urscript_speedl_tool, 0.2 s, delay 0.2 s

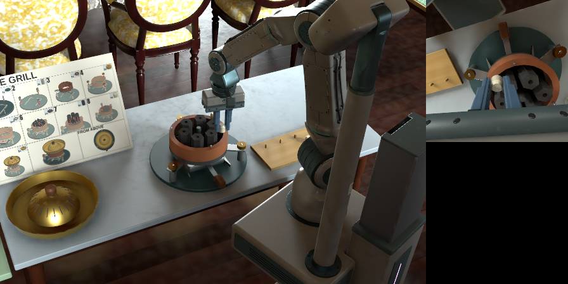R 59 1089 1404, 0 100 0, -96 1 -28, 20. Base. Camera 1259, 2 63 77, 100 -3 0

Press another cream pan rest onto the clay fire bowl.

speedl(in_tool([0.006, 0.038, 0.078, 0.01, 0.00, -0.03]), a=5)
rq_move(255)
set_base([0.000, 0.000, 0.00])
